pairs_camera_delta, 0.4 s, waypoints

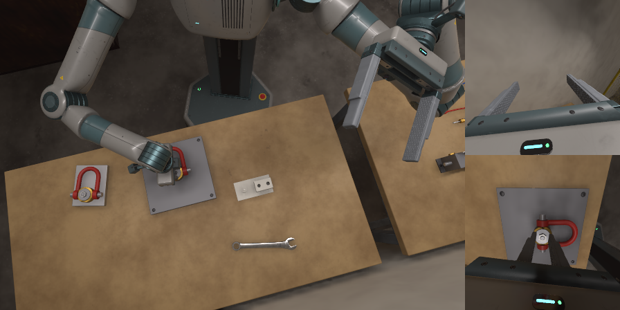R -212 62 1058, 0 22 98, -11 -97 22, 32. L 245 -27 475, -36 92 -13, -87 -38 -32, 128. Camera 1976, 0 -22 -98

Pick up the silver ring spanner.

R: position x=-17 y=-9 z=-38 rotation rx=-3.5 ry=-2.9 rz=-9.2 grip=+28 | L: position x=+0 y=+0 z=+0 rotation rx=-0.1 ry=+0.0 rz=+0.0
